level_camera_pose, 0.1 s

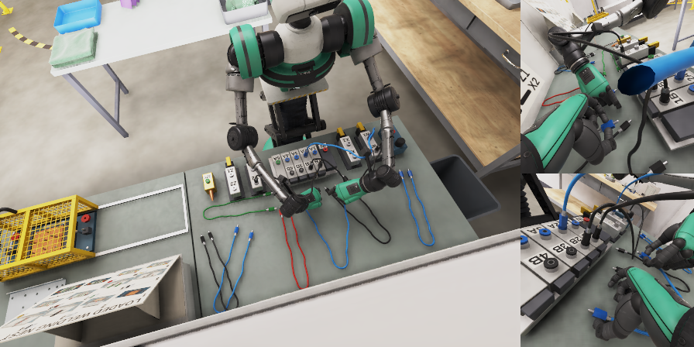R 100 980 377, -10 97 22, 91 0 41, 44, tips 15 6 120, 15 87 121, 7 44 74, -10 40 66, -21 39 59. L 216 922 381, -10 95 28, 94 0 35, 2, tips 18 -34 106, 18 -58 108, 7 -45 63, -10 -43 56, -22 -41 51. Base. Camera 992, -8 89 45, 100 9 0
R525745344490597522591500541044t500500500i500500500m500500500r500500500l500500500 L554731345490595528594500535002t500500500i500500500m500500500r500500500l500500500 B500500500

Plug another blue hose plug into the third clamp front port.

R525745344490597522591500541040t500504494i500495491l501500499 L554731345490595528594500535000t500493497i501509495r500501500
